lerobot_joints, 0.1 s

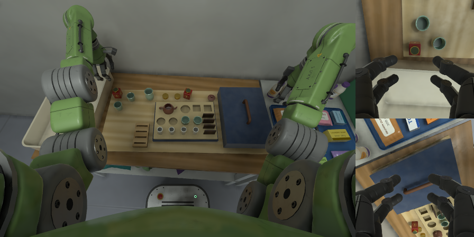R joints 29 0 91 23 119 149 -67, 487 -421 256, 0 0 -100, -92 40 0, 44, tips 18 -30 147, 18 30 147, -18 30 147, -18 -30 147. L joints 14 46 44 5 39 -116 24, 660 345 202, 0 0 -100, -100 1 0, 56, tips 19 36 147, 18 -36 147, -18 -36 146, -18 37 147. Torso joints 724. Base. Head 0 62. Camera 99 0 791, 47 0 -88, 0 -100 0
{"right_j1.pos": 29.0, "right_j2.pos": -0.4, "right_j3.pos": 91.3, "right_j4.pos": 22.5, "right_j5.pos": 118.7, "right_j6.pos": 149.4, "right_j7.pos": -66.8, "right_grip.pos": 35, "right_thumb_x.pos": 18.4, "right_thumb_y.pos": -29.9, "right_thumb_z.pos": 146.8, "right_index_x.pos": 18.4, "right_index_y.pos": 29.6, "right_index_z.pos": 146.9, "right_middle_x.pos": -18.4, "right_middle_y.pos": 29.6, "right_middle_z.pos": 146.9, "right_ring_x.pos": -18.4, "right_ring_y.pos": -30.0, "right_ring_z.pos": 146.7, "left_j1.pos": 14.4, "left_j2.pos": 45.6, "left_j3.pos": 43.7, "left_j4.pos": 5.3, "left_j5.pos": 38.7, "left_j6.pos": -116.0, "left_j7.pos": 23.5, "left_grip.pos": 45, "left_thumb_x.pos": 18.6, "left_thumb_y.pos": 36.2, "left_thumb_z.pos": 146.7, "left_index_x.pos": 18.4, "left_index_y.pos": -36.1, "left_index_z.pos": 146.5, "left_middle_x.pos": -18.4, "left_middle_y.pos": -36.3, "left_middle_z.pos": 146.4, "left_ring_x.pos": -18.4, "left_ring_y.pos": 36.5, "left_ring_z.pos": 146.7, "t1.pos": 724.0, "forward.pos": 0.0, "left.pos": 0.0, "turn_left.pos": 0.0, "pan.pos": 0.1, "tilt.pos": 62.0}

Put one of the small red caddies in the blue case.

{"right_j1.pos": 28.9, "right_j2.pos": -0.1, "right_j3.pos": 91.8, "right_j4.pos": 21.8, "right_j5.pos": 118.4, "right_j6.pos": 149.7, "right_j7.pos": -66.9, "right_grip.pos": 35, "right_thumb_x.pos": 18.4, "right_thumb_y.pos": -29.8, "right_thumb_z.pos": 147.0, "right_index_x.pos": 18.4, "right_index_y.pos": 30.1, "right_index_z.pos": 146.5, "right_middle_x.pos": -18.4, "right_middle_y.pos": 30.1, "right_middle_z.pos": 146.5, "right_ring_x.pos": -18.4, "right_ring_y.pos": -29.5, "right_ring_z.pos": 147.0, "left_j1.pos": 14.4, "left_j2.pos": 45.8, "left_j3.pos": 44.1, "left_j4.pos": 5.2, "left_j5.pos": 39.0, "left_j6.pos": -116.5, "left_j7.pos": 23.8, "left_grip.pos": 45, "left_thumb_x.pos": 18.7, "left_thumb_y.pos": 36.4, "left_thumb_z.pos": 146.7, "left_index_x.pos": 18.4, "left_index_y.pos": -36.0, "left_index_z.pos": 146.6, "left_middle_x.pos": -18.4, "left_middle_y.pos": -35.8, "left_middle_z.pos": 146.4, "left_ring_x.pos": -18.4, "left_ring_y.pos": 36.7, "left_ring_z.pos": 146.7, "t1.pos": 699.0, "forward.pos": 0.0, "left.pos": 0.0, "turn_left.pos": 0.0, "pan.pos": 0.1, "tilt.pos": 62.0}
